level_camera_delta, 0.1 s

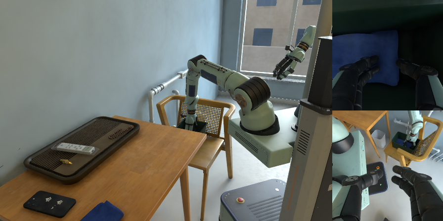R 644 412 1369, -59 80 -12, -5 11 99, 23, tips 0 -23 176, 15 22 178, -15 21 178. L 154 895 1560, 0 100 0, 46 0 89, 42, tips 0 33 177, 15 -31 178, -15 -32 178. Camera 1384, -1 41 91, 100 4 0

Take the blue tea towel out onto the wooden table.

R500500500500500500499t500500500i500501500m500500500 L500503500500500500499t500500500i500500500m500501500
